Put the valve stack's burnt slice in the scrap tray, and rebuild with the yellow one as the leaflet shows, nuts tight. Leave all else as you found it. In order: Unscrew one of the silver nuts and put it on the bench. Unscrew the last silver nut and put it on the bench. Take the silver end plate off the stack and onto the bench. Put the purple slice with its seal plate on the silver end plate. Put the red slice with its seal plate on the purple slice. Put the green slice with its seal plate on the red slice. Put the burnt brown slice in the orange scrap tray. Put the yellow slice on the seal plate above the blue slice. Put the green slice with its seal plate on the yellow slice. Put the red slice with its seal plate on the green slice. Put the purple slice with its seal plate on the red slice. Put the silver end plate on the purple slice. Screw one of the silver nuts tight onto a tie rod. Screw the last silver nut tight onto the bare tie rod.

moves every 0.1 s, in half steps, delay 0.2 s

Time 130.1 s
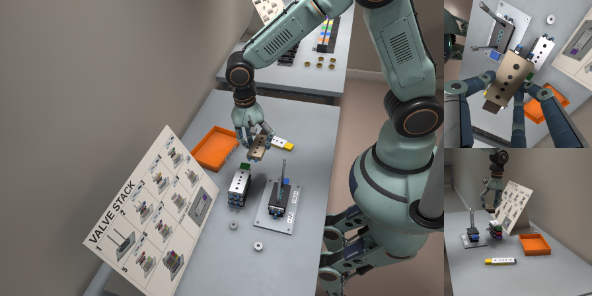C543 R502673438511599495409512540025t500451645i504504647m495504647e565559433

R441546575501506503500
R441546575502506501500
R442546573502506501500
R441546575501508503500
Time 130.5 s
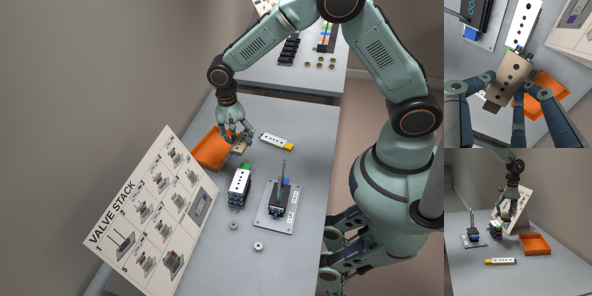C543 R490683454510599495411512544025t500451645i504504647m495504647e552570441

R441548577501508503500
R444546573502506501500
R446544568502506501500
R450540563501506503500
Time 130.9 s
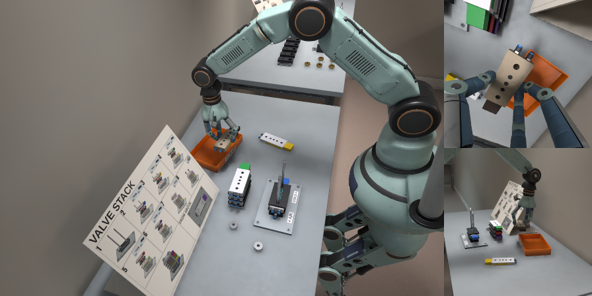C543 R477692471510599494414512549025t500451645i504504647m495504647e541585450

R462530548
R477518530500502500500
R489508513502502501500
hold
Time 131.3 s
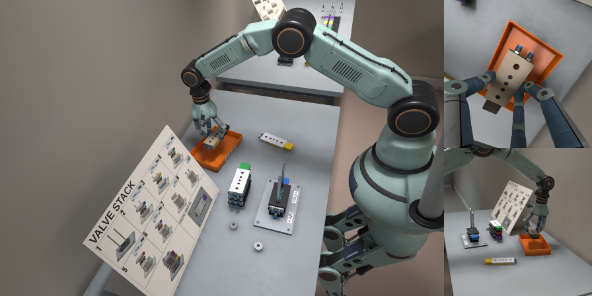C543 R469699481510599494415512551025t500451645i504504647m495504647e535597456

R498498499
hold
hold
hold
R500514500501500503500t500541487i458474449m542474449
